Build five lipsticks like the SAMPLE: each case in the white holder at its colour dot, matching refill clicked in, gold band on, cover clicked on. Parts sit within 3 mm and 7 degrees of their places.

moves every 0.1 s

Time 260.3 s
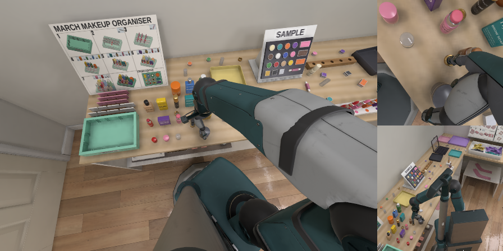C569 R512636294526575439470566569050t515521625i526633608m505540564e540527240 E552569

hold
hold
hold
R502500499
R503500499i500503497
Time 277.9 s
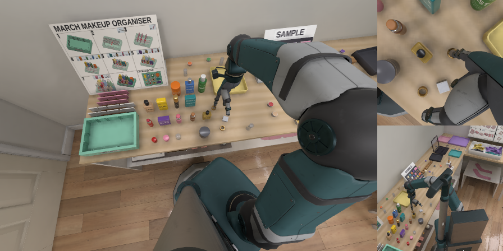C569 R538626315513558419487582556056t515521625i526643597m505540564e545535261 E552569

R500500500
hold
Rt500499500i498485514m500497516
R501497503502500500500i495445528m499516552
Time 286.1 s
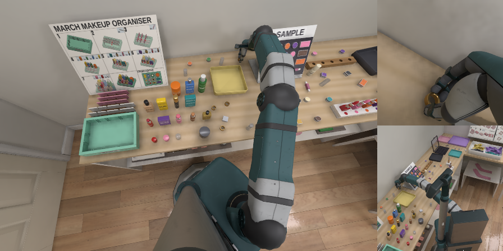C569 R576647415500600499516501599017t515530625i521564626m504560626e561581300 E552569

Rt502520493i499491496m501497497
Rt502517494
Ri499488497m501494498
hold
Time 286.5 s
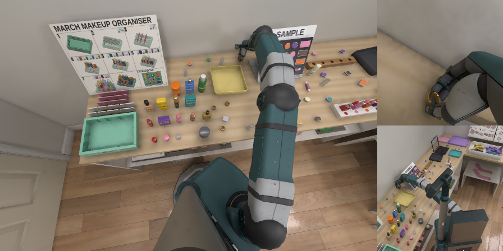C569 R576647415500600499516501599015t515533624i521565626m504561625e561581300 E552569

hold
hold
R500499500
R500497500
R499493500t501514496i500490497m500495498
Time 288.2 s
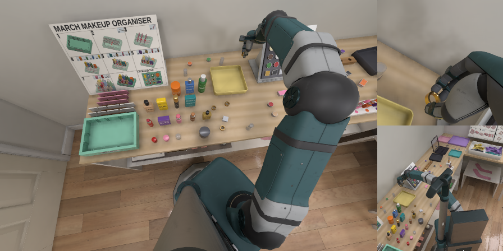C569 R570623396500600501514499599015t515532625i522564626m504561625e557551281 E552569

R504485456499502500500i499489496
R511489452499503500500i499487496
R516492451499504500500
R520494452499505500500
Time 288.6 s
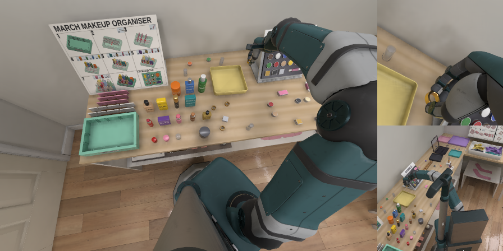C569 R574618377501600502518498598014t515533625i522565626m504559625e557537264 E552569

R521496453499506500500
R522498455499506500500
R523498456499507500500
R527498460499507500500
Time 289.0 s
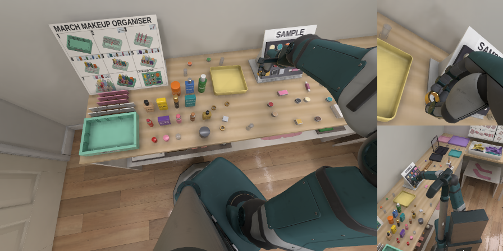C569 R582617358500600502527498596014t515533625i522564626m504559625e556530249 E552569

R531499464499508500500
R535499466499509500500
R538498466499510500500
R541498470499511500500
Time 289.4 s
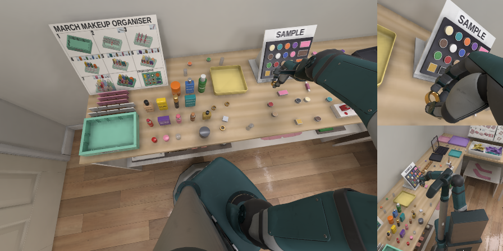C569 R595616343500600501539499592014t515533625i522564626m504559625e556527240 E552569

R544498474499511500500
R548500479499511500500
R552501481500511500500
R554501485500511499500
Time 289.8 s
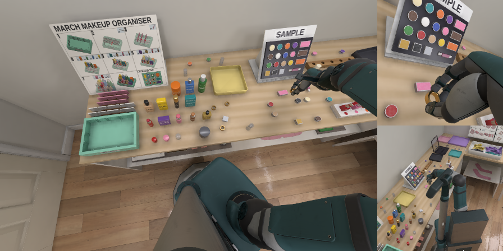C569 R613616334500600501553500585014t515533625i522564626m504559625e559527238 E552569

R554500488500510499500t503516495i498487496m500498500
R553500488499510500500
R553500488500510500500
R552500487500509499500
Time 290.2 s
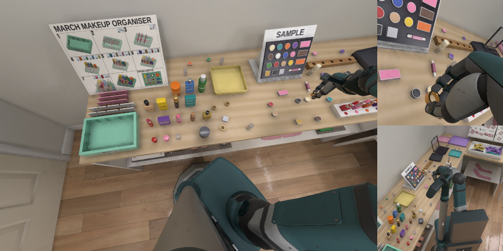C569 R634616329500600500565500576014t515533625i522565626m504559625e566529242 E552569

R551500487500508499500
R548500488500508499500
R546500489500507499500
R542500490500507499500
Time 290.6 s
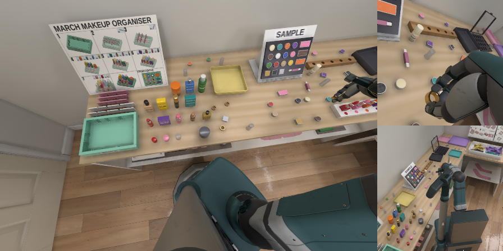C569 R654616325500600500573500568014t515533625i522565626m504559625e575533245 E552569

R539499491500506500500
R534500491500505500500t503514496i499488496
R530501491500504499500t502511497i499490497m501499499
R526501492500504499500
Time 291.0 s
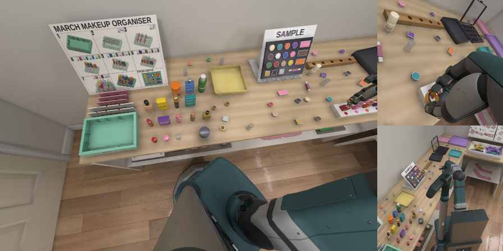C569 R668616321500600500578500563014t516533625i521565626m504559625e582537247 E552569

R524500493500504499500
R521500495
R518500496500502499500
R514500496500502500500
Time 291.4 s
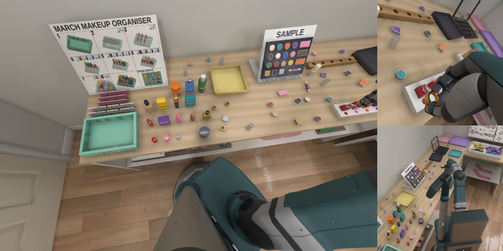C569 R677616319501600500580499559014t516533625i521565626m504559625e587539249 E552569

R510501496500502500500
R506500498
R502500499
hold
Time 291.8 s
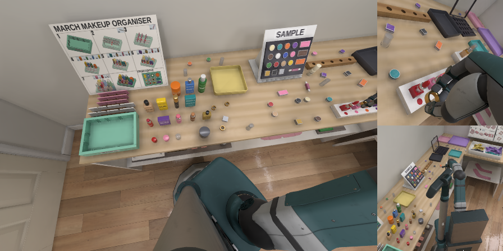C569 R680616318500600500581499558014t516533625i521565626m504559625e589540249 E552569

hold
hold
B500500492
B500500479
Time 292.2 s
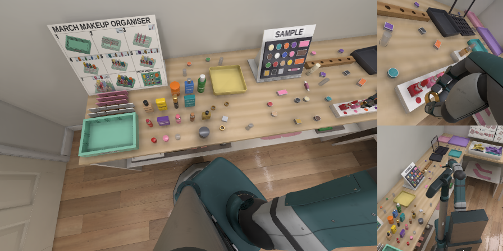C569 R680616318501600500581499558014t516533625i521565626m504559625e588540249 E552569

R501500499 B500500463
R501500499 B500500449
R501500499 B500500438
B500500431
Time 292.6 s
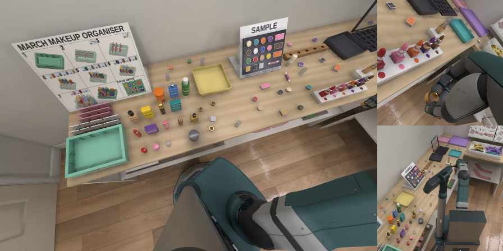C569 R680616318501600500582499558014t516533625i521565626m504559625e588540250 E552569

B500500427
R500500500 B500500425
B500500427
B500500433
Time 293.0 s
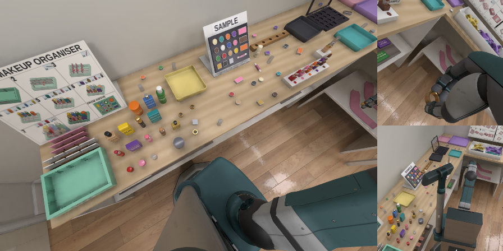C569 R680616318501600500582499558014t516533625i521565626m504559625e588540250 E552569

B500500443
B500500455
B500500469
R499499500 B500500484
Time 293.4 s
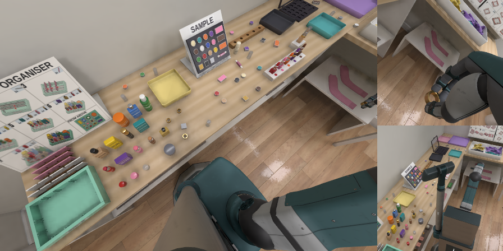C569 R680616318501600500582499558014t516533625i521565626m504559625e588540249 E552569

R499499501 B504500496
R499500501 B514500501
B526500502
B539500501
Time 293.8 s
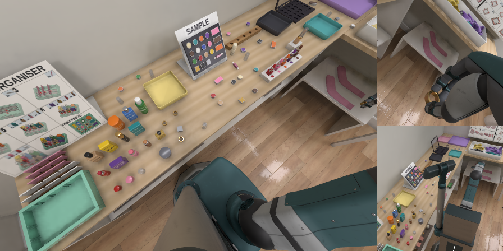C569 R680616318501600500581499558014t516533625i521565626m504559625e587540248 E552569

B549500501
Rm500499500 B558500501
B563500502
B566500501
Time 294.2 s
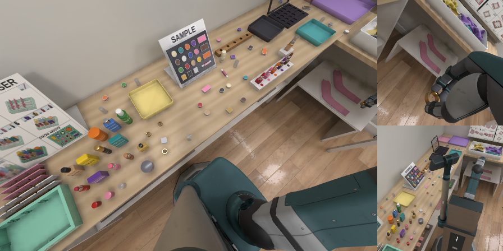C569 R680616318501600500581499558014t516533625i521565626m504559625e586540247 E552569

B567500501
B565500501
B560500502
B553500501
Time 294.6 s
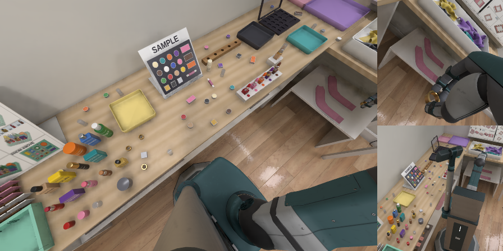C569 R680616318501600500581499558014t516533625i521565626m504559625e586540247 E552569

B543500501
B531500500
B519500500
B508500502
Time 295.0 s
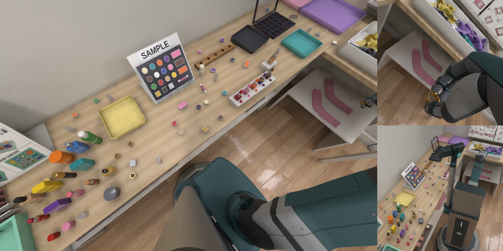C569 R680616318500600500581500558014t516533625i521565626m504559625e588540248 E552569

B501500509
B499500522
R499499501 B500500537
B500500550
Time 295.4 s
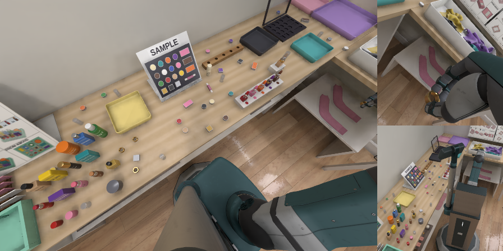C569 R679616319500600500581499558014t516533625i521565626m504559625e589540248 E552569

R499500501 B500500560
B500500568
B500500575
B500500578
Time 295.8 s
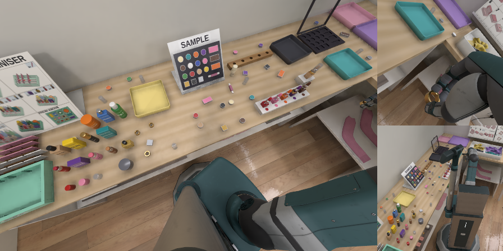C569 R679616319500600500581499558014t516533625i521565626m504559625e589540247 E552569

B500500577
B500500575
B500500569
B500500562
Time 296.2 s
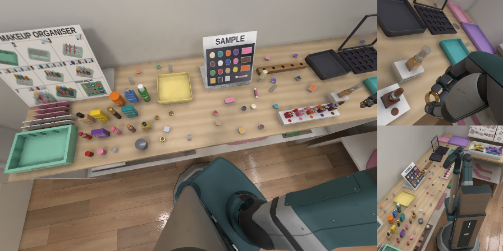C569 R679616319501600500581499558014t516533625i521565626m504559625e589540248 E552569

R500500500500500500500 B500500552
B500500540
B500500525
R501500499 B500500511
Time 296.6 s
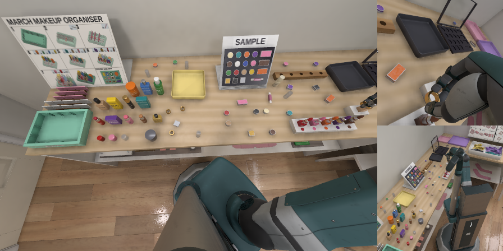C569 R679616318501600500581499558014t516533625i521565626m504559625e589540249 E552569

hold
hold
hold
R501501498 B500500500
R503502496500501500500t500511497i499489497m500500499
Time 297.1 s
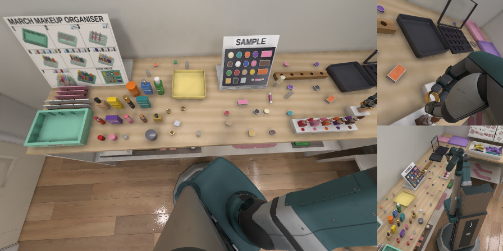C569 R680616318501600500581499558014t516533625i521565626m504559625e589540249 E552569

R505503494
R506504492500502500500
R507505491500502500500
R508505489500503500500
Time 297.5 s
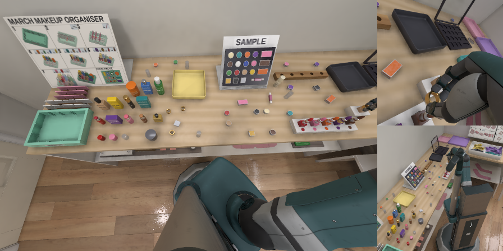C569 R682618315501600500583499556014t514533625i521564626m504560625e590541248 E552569

R510506488500503500500
R511507488500503500500
R510509490500502500500t503511497m500499501
R507510492500502500500
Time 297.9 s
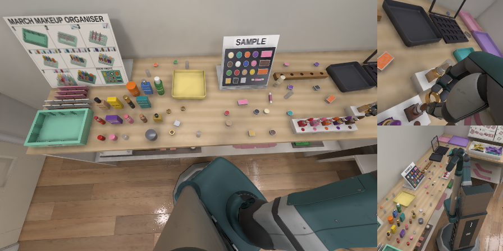C569 R686621311500600500585500553014t514533625i521564626m504560625e592542248 E552569

R503510495
R501508497
R500506499
hold
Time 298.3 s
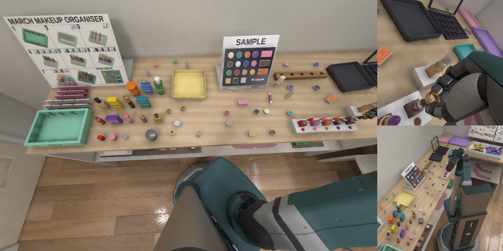C569 R687625309500600500586499552014t515533625i521564626m504560626e593543247 E552569

hold
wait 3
R500501500
R500502500
R500503500
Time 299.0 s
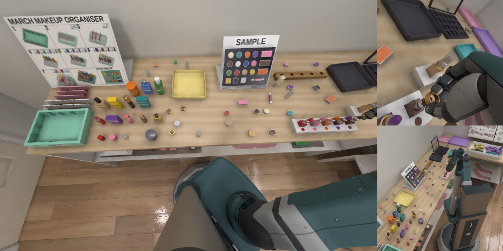C569 R687625309500600500586499552014t515533625i521564626m504560626e593543248 E552569

R500503499
R500503499
R500503500
R500504500
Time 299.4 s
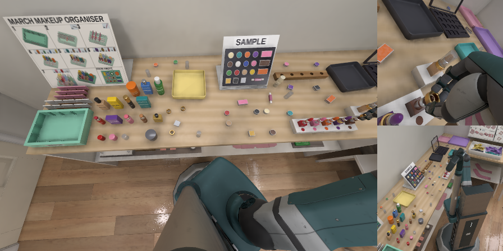C569 R687627309500600500586500552014t515533625i521564626m504560626e593543248 E552569

R500504500
R500504500
R500504500
R500504500
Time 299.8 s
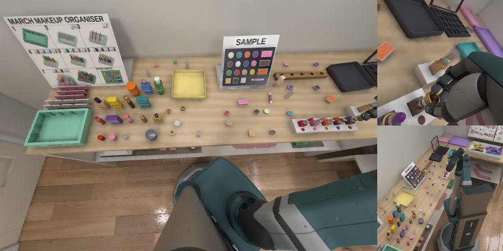C569 R687628309500600500586500552014t515533625i521564626m504560626e594543248 E552569

R500504500
R500504500
R500504500
R500504500
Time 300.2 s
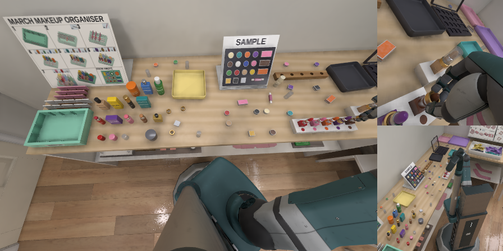C569 R687630309500600500586499552014t515533625i521564626m504560626e594544248 E552569

R500505500
R500505500
R500504500
R500504500
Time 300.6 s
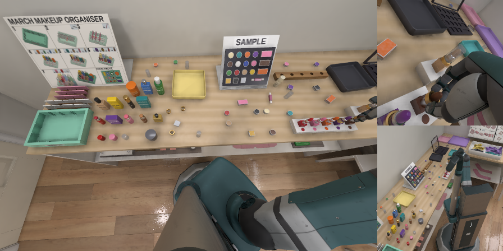C569 R687632309500600500586499552014t515533625i521564626m504560626e595544249 E552569

R499504499
R499504500
R500504500
R500504501
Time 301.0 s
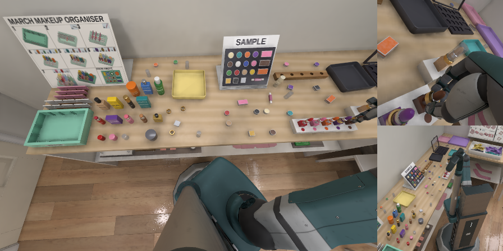C569 R687634309500600500586500552014t515533625i521564626m504560626e595545249 E552569

R500504500
R500504500t503511497m500499499
R501505499
R501505500
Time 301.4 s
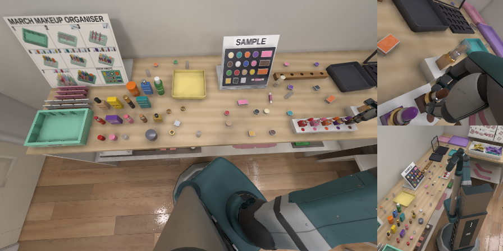C569 R687636309500600500586500552014t516533625i521564626m504559625e596545249 E552569

R500504500
R499503500
R500503500
hold
